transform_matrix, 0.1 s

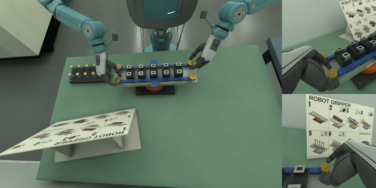R 554 -223 114, 21 45 -87, 91 -42 0, 20, tips 15 22 124, 16 72 126, 7 43 73. L 484 123 114, -4 -50 -87, -100 9 0, 20, tips 15 -22 125, 15 -71 125, 6 -44 73. Base. Camera 850 -27 678, -36 -13 -92, -2 99 -13
right matrix: 0.360 0.909 0.212 0.554 0.787 -0.418 0.454 -0.223 0.501 0.004 -0.865 0.114; gripper: 0.020; thumb: 0.015 0.022 0.124; index: 0.016 0.072 0.126; middle: 0.007 0.043 0.073
left matrix: -0.075 -0.996 -0.044 0.484 -0.864 0.087 -0.495 0.123 0.497 0.001 -0.868 0.114; gripper: 0.020; thumb: 0.015 -0.022 0.125; index: 0.015 -0.071 0.125; middle: 0.006 -0.044 0.073
base: 0.000 0.000 0.000

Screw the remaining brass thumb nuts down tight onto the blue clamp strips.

right matrix: 0.325 0.926 0.192 0.554 0.802 -0.378 0.463 -0.223 0.501 0.004 -0.865 0.114; gripper: 0.021; middle: 0.007 0.043 0.074
left matrix: -0.037 -0.999 -0.022 0.483 -0.867 0.043 -0.497 0.124 0.497 0.001 -0.868 0.114; thumb: 0.015 -0.023 0.125; middle: 0.006 -0.043 0.075
